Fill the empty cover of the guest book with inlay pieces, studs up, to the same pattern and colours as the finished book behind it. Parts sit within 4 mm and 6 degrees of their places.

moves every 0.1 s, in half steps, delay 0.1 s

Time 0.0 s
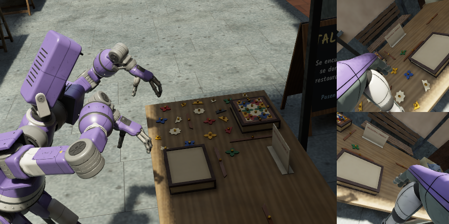C531 R453725567500600500599500484096t515488623i521606624m504606625r487607622e427683495 L458720658500600500401500516096t515512623i521394624m504394625r487393622e386716696

hold
E490506
E465520
E431539
E402555
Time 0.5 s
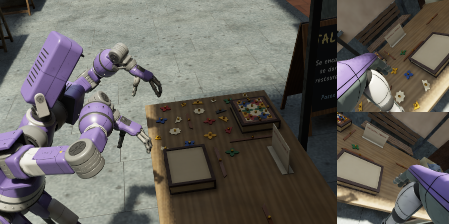C531 R453725567500600500599500484096t515488623i521606624m504606625r487607622e427683495 L458720658500600500401500516096t515512623i521394624m504394625r487393622e386716696

E388563
E393561
E417547
hold
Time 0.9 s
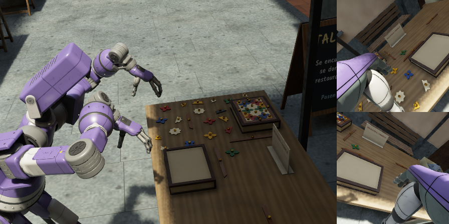C531 R453725567500600500599500484096t515488623i521606624m504606625r487607622e427683495 L459720658500600500401500516096t515512623i521394624m504394625r487393622e386716696

hold
hold
hold
hold
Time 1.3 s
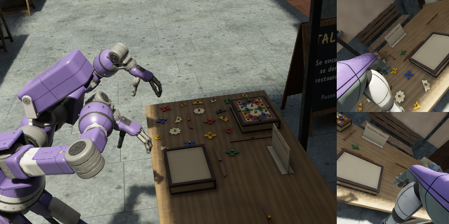C531 R453725567500600500599500484096t515488623i521606624m504606625r487607622e427683495 L458720658500600500401500516096t515512623i521394624m504394625r487393622e386716696

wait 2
B502501501
B508505503
B517511506
B528518509
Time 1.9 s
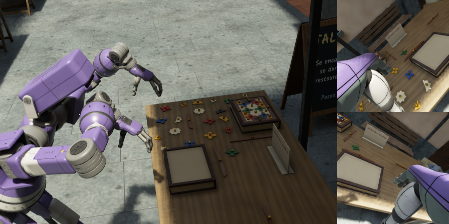C531 R454725568500600500599500484096t515488623i521606624m504606625r487607622e429683496 L460719659500600500401500516096t515512623i521394624m504394625r487393622e386716697

B538525513
B545531516
B551534518
B553536519
